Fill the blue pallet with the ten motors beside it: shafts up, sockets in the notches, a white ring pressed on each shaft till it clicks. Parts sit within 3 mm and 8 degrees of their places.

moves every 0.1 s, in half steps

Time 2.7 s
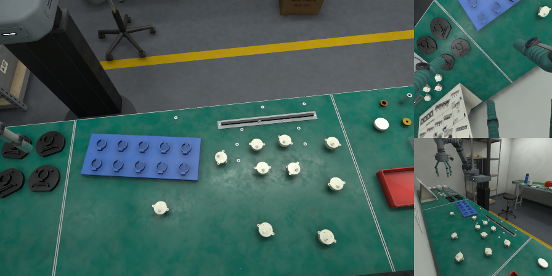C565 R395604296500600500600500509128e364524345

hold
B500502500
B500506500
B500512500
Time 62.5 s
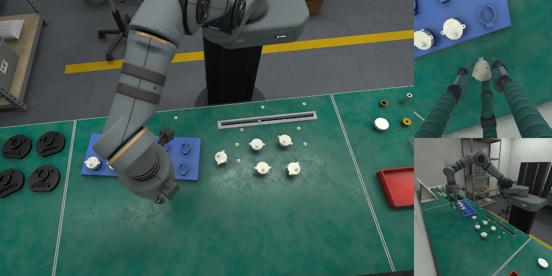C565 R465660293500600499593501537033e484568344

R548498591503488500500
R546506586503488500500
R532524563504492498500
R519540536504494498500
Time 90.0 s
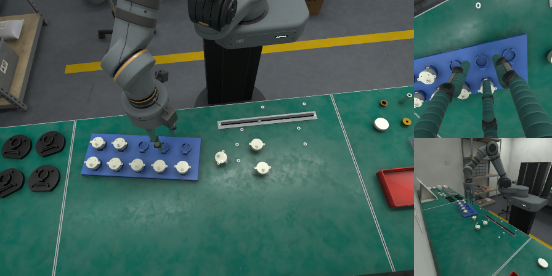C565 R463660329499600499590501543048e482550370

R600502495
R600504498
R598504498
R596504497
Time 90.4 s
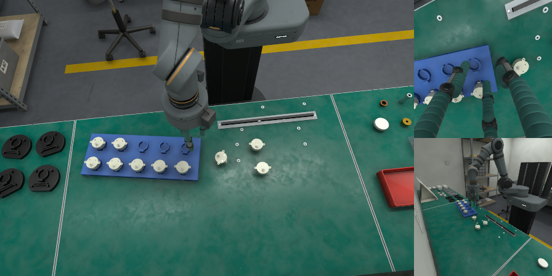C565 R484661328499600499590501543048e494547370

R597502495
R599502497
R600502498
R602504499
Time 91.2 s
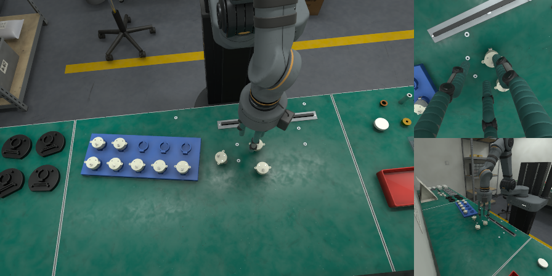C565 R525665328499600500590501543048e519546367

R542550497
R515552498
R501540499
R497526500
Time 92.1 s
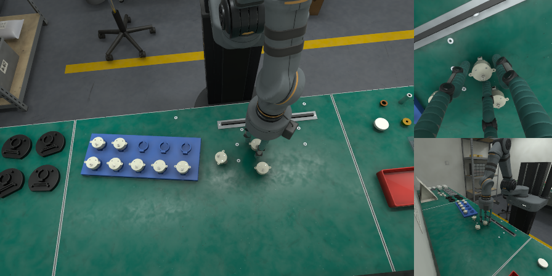C565 R529675328500600500590500543048e523551357

R496496502500498500479
hold
hold
hold
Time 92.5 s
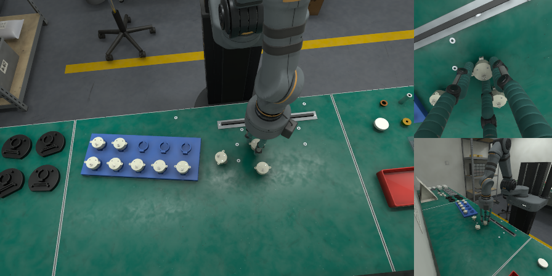C565 R528675328500600500590500544034e523550358

hold
hold
hold
R500500500500500500493
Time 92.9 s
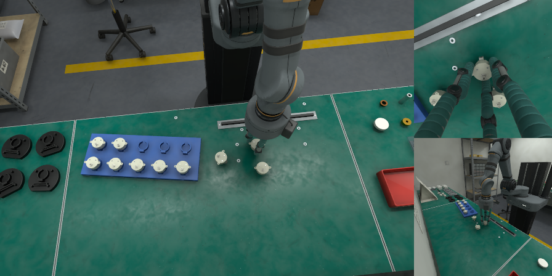C565 R528675328500600500590500544033e523551358

R500500500500500500504
hold
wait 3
R500492500
R500482500
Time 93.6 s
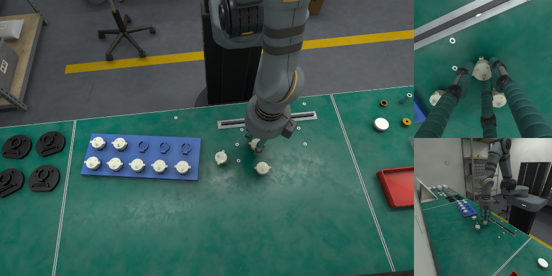C565 R528675328500600500590500544033e523550358

R499466499
R497452500
R487438499
R473434500
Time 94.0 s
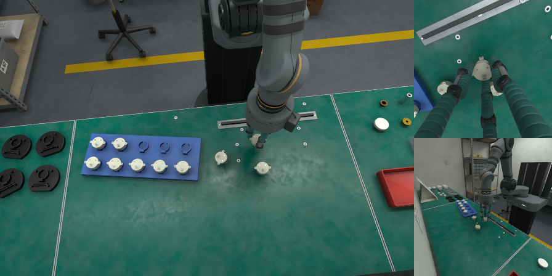C565 R527665328500600499590501544033e521546367

R442456499
R415484502
R401498503
R401500503
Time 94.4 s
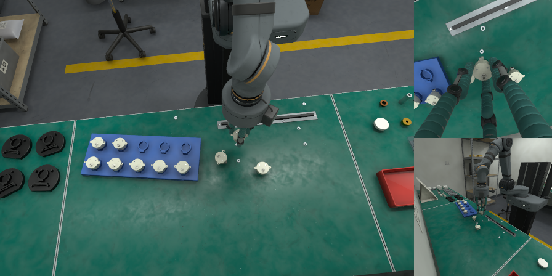C565 R514659328500600500590500544033e511545372

R402500502
R402500499
R402502499
R404502503500498500500
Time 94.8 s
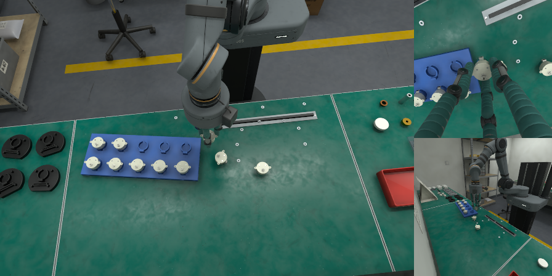C565 R490659328500600500590500544033e500546371

R404500503
R402498502
R402498502500500503500
R404496500
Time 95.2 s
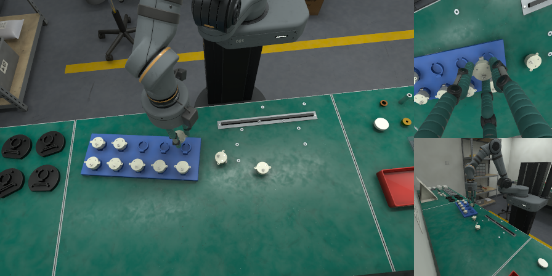C565 R470659328500600500589499545033e488548371

R404496500
R405498499
R409504500
R419514501
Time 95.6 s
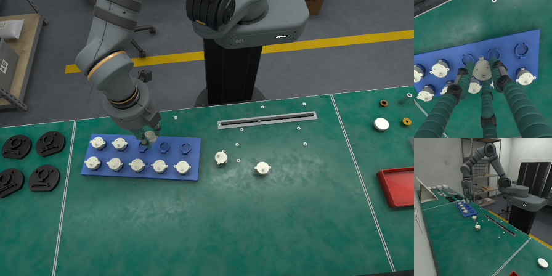C565 R452658328500600500589500545033e476552369

R446532501
R476546500
R494540498
R500524497
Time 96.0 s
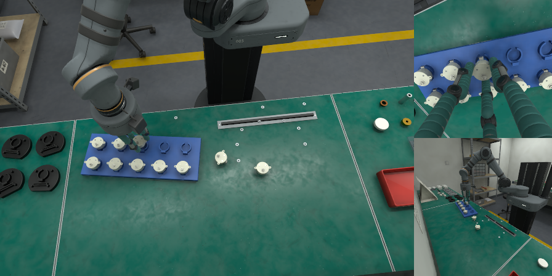C565 R442666328500600500589500545033e469557366

hold
hold
hold
hold
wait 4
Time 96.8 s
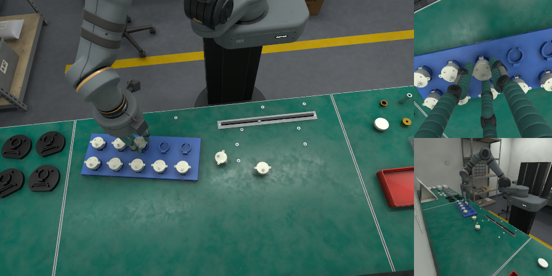C565 R442667328500600500589500545033e469557366

R501506501500498500500
R501510501500496500500
R503508500
R501504499
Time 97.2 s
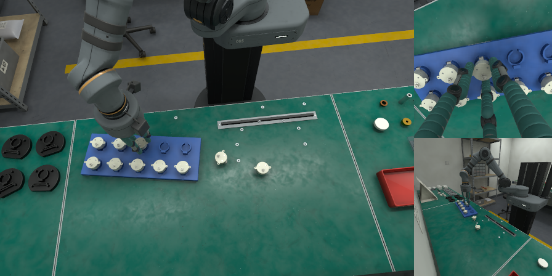C565 R442669328500600500588500547033e469558365

R501504499
R500506500
R500508500
R500508500
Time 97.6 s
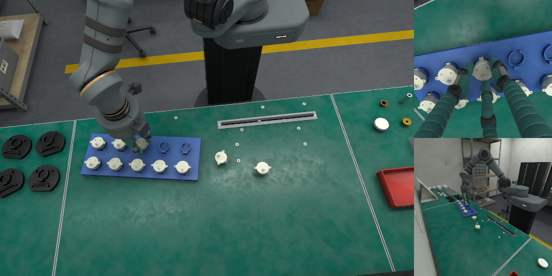C565 R442670328500600500588500547033e469558364

R500508500
R500506500
R500504500
hold
hold
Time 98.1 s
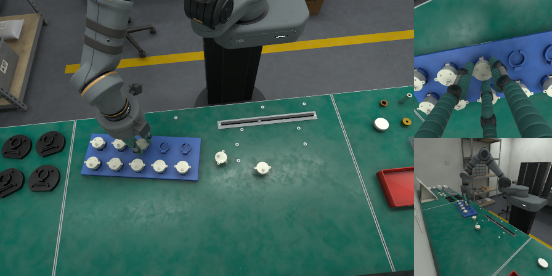C565 R442671328499600500588501547033e468558364

R500504500500500500515
hold
R500504500
hold
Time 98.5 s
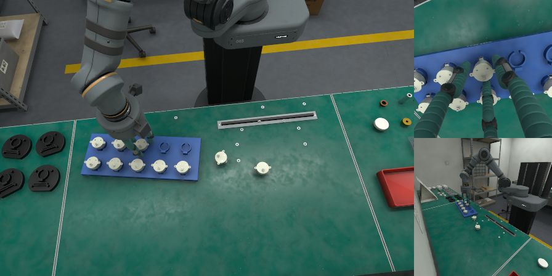C565 R442672328500600500588501547048e468559364

hold
hold
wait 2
R500492500
R500482500
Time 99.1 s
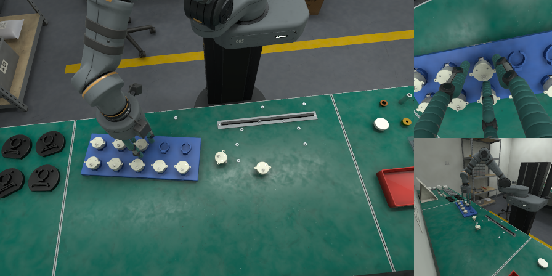C565 R442671328499600500588501547048e469558364

R503464500
R510452498
R535454494
R562466488501498499500
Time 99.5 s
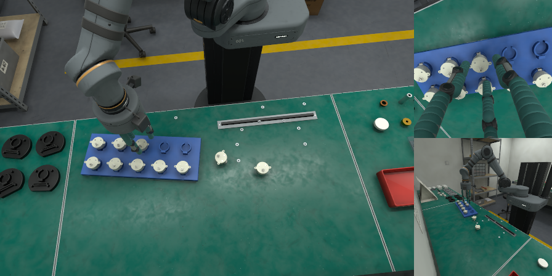C565 R445662327499600499588501547048e473554368

R584484481
R594498479
R599504478500498500500
R598504480
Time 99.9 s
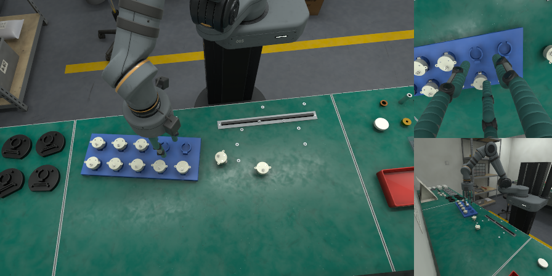C565 R465661323499600500588501548048e485551366

R598504480
R598504480501498499500e546496487
R598504480
R597504481501498499500
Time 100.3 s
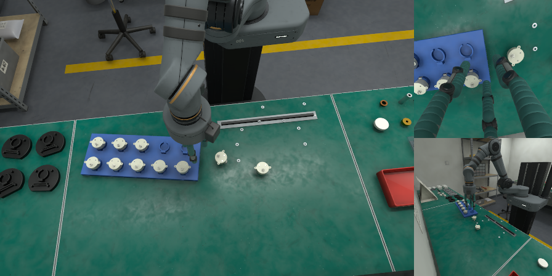C565 R486661319499600500587501549048e496550363

R596502478
R596500478499498499500
R595500477499498499500
R596500478
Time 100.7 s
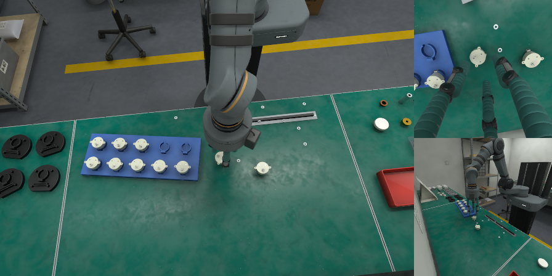C565 R506662315499600500587501550048e508550360

R596502478501498499500
R594506481
R581524484
R567542484499498499500
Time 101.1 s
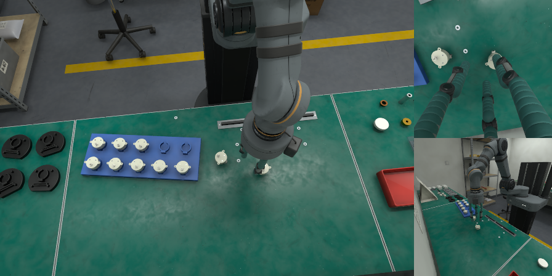C565 R526664311500600501586500551048e519552355

R539552489
R514550493
R500538500
R497524500
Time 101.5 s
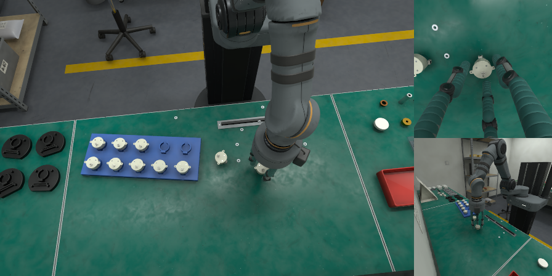C565 R531674309500600501586500551048e523557348

hold
hold
R500500500
hold
hold
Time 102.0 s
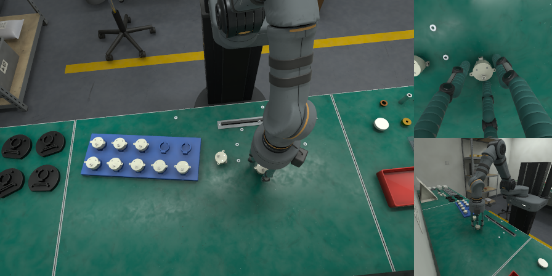C565 R531675309500600500586500551048e523557348

hold
R500500500500500500479
hold
hold
hold
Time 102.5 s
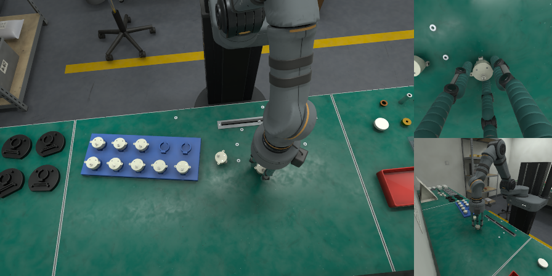C565 R531675309500600500586500551036e523557348

hold
hold
hold
R499500501500500500493
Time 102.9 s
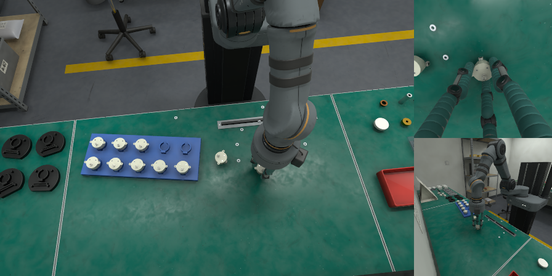C565 R531675309500600500586500551033e523557348

R499500501500500500504
R500500500
hold
hold
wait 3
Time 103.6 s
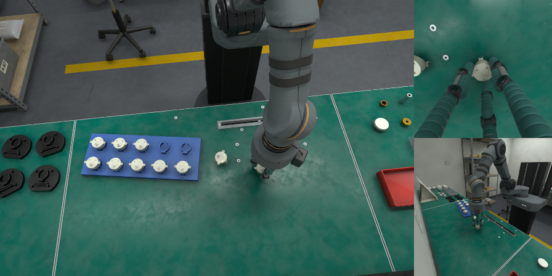C565 R531675309500600500586500551033e523557348

R500492500
R500482500
R500466500
R497452503
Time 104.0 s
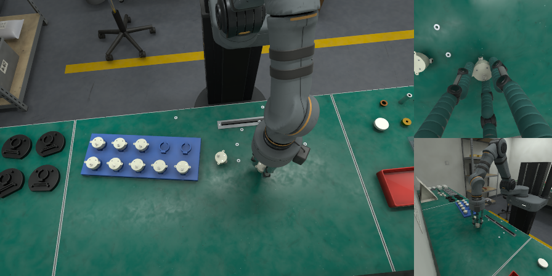C565 R531670309500600500586500551033e523556350

R488436505
R472432507501502501500
R444452515501504501500
R421480521
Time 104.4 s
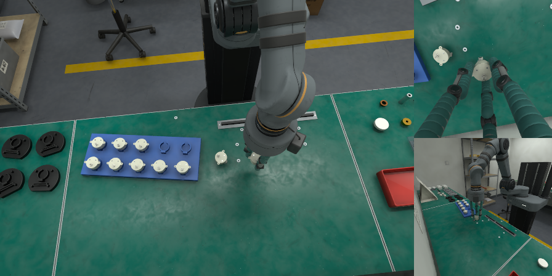C565 R523659312500600500587500550033e518550358

R407496524501504499500
R404502524
R405502526501504501500
R407500524500506503500
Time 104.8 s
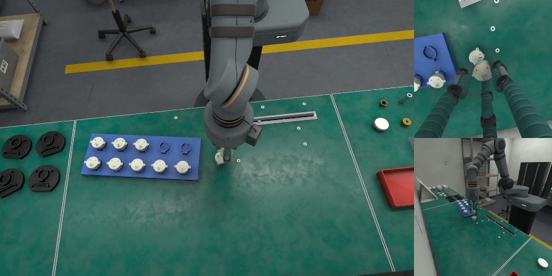C565 R502659317500600500588500548033e507549363

R405498520
R406498519500504500500
R406500521500504500500
R408500526501504501500
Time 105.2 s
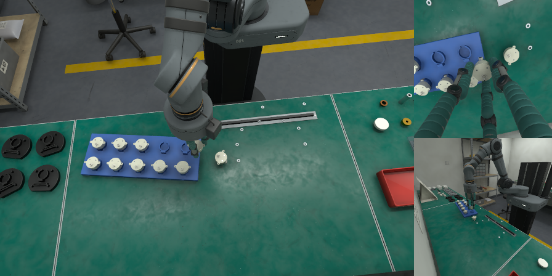C565 R482658321500600500589500545033e495549366

R408500526501504501500
R411502523500504500500
R415510518499504501500
R424518516
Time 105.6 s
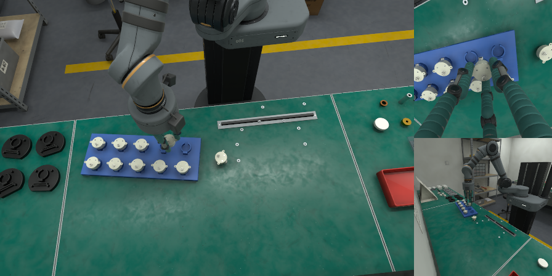C565 R463660326500600500591500542033e485550368

R452532509
R479542503
R494538500
R500524500
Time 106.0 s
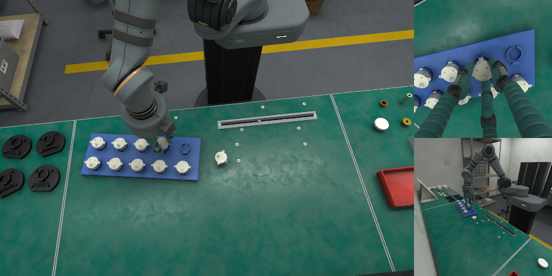C565 R459668327500600500591500542033e479553365

R500510500500500500500
hold
R500500500
hold
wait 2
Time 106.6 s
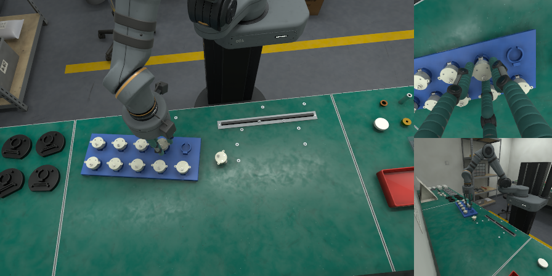C565 R459668327500600500591500542033e479554364

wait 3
R501502501
R500502503
R500502503
R499502501
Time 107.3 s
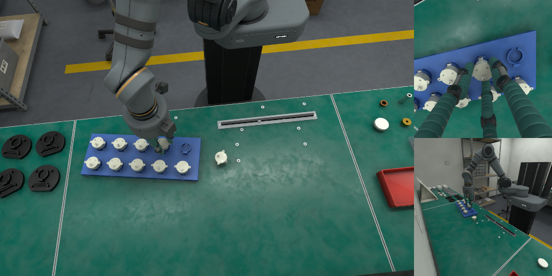C565 R459669327500600500591500542033e479554364

R500504500
R500506500
R500508500
R500508500
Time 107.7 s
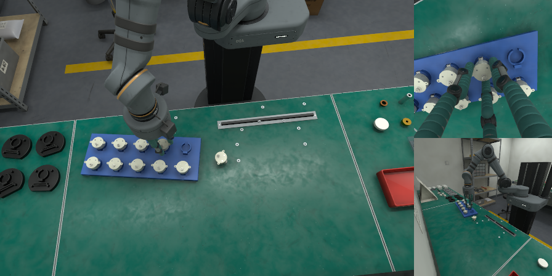C565 R459670327500600500591500542033e478554364

R500508500
R500506500
R500504500
hold
hold
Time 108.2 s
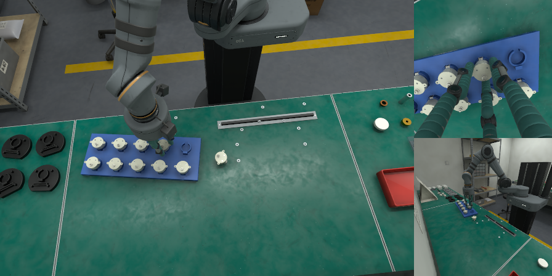C565 R459671327500600500591500542033e478555363

R500500500500500500515
hold
hold
hold
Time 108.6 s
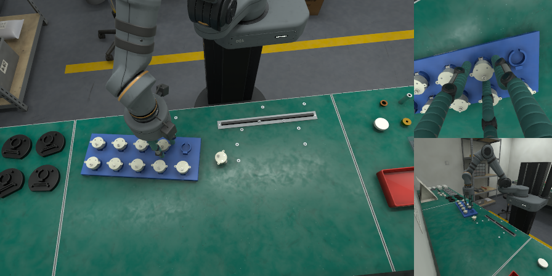C565 R459671327500600500591500542044e478555363

hold
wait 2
R500498500
R500496500
R500492500
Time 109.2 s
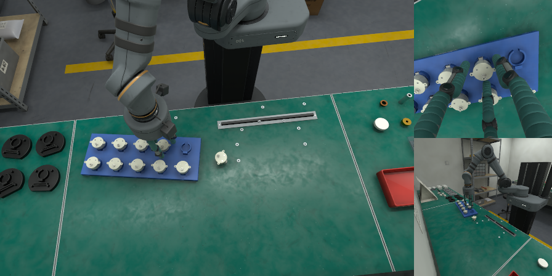C565 R459671327500600500591500542048e478555363

R500490500
R501488501
R501486501500502500500
R500484500500506500500
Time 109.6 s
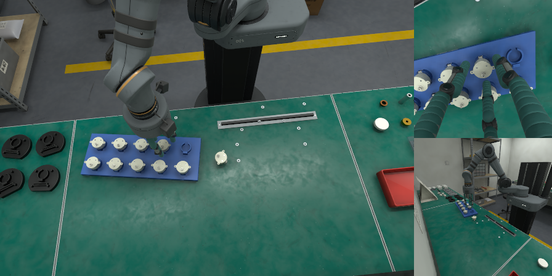C565 R459668327500600500591500542048e479554365

R497482500500514500500
R499480501500522500500
R503478500500526500500
R510476498500526500500
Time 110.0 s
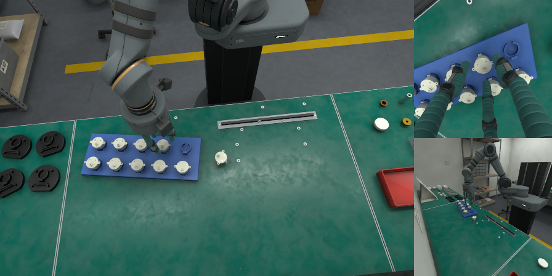C565 R459663327500600500597500526048e480552367

R518480495500528500500
R525484493500530500500
R529492494501532499500
R532496494501532499500
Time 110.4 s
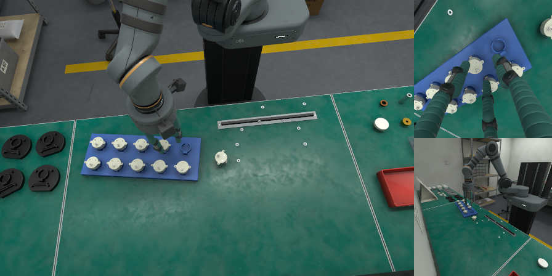C565 R464660326500600500600500503048e485550368

R535500494500534500500
R536500492500536500500
R536500492500536500500
R534502492500536500500
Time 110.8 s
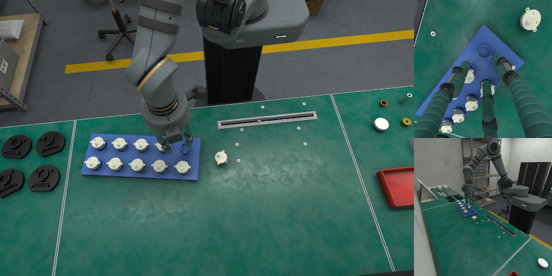C565 R472660325500600500597500477048e490549366

R534502492500536500500
R534502492500538500500
R534504492500538500500
R534502492500538500500
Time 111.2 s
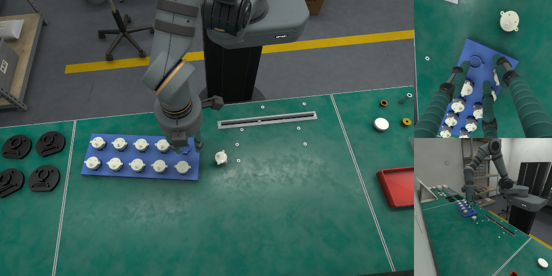C565 R478661323500600500589500454048e495549365

R534502492500538500500
R534500492500538500500
R534500492500538500500
R534500492500536500500
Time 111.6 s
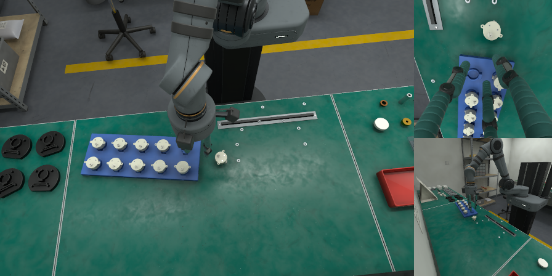C565 R487661321500600500569500428048e500549364

R535502494500536500500
R536502492500536500500
R536502492500534500500
R535502491500532500500
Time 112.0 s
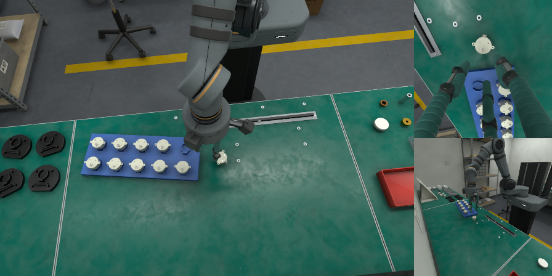C565 R493662320500600500551500414048e505549362

R534506492500530500500
R531510492500530500500
R524518494500528500500
R517524496500526500500
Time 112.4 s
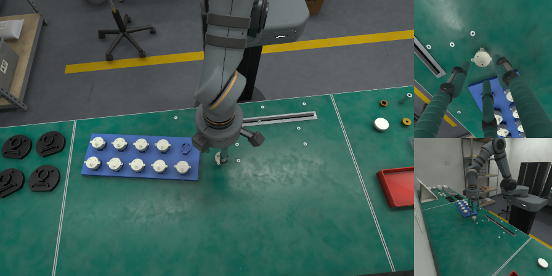C565 R500665318500600500528500404048e510549360

R511526499500524500500
R507526501499522499500
R503524500499514499500
R500522500500508500500
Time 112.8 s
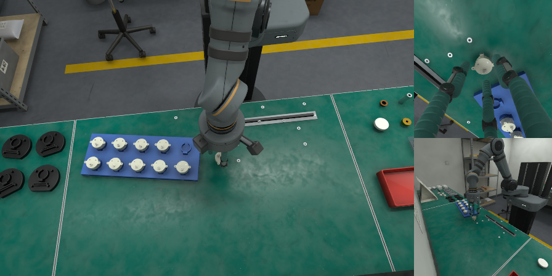C565 R501669318500600500515500401048e510551356

R500520500
R500518500
R500514500
R500512500
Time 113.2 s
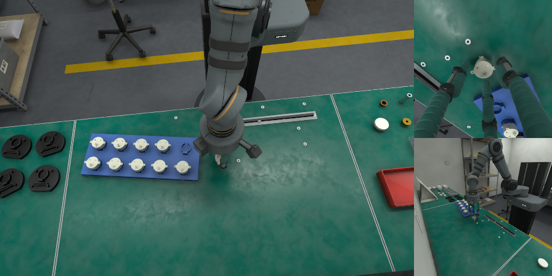C565 R501674318500600500514500401048e510553353

R500510500
R500506500
R500504500
hold
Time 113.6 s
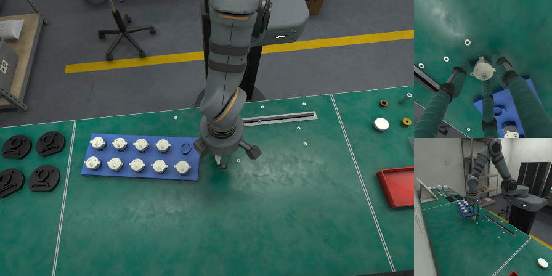C565 R501675318500600500514500401048e510554352

hold
hold
R500502497
R500502497500500500479
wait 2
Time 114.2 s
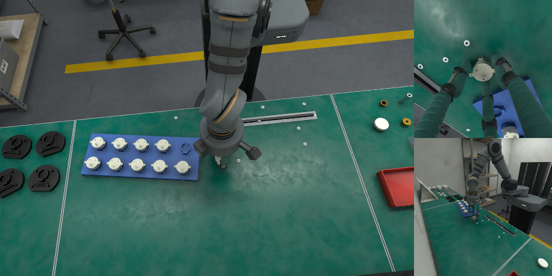C565 R501675318500600500514500401043e510554352

hold
hold
hold
hold
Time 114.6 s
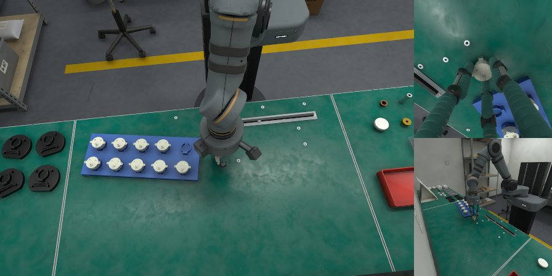C565 R501675318500600500514500401033e510554352

R500500500500500500493
R500500500500500500504
hold
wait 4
R500498500
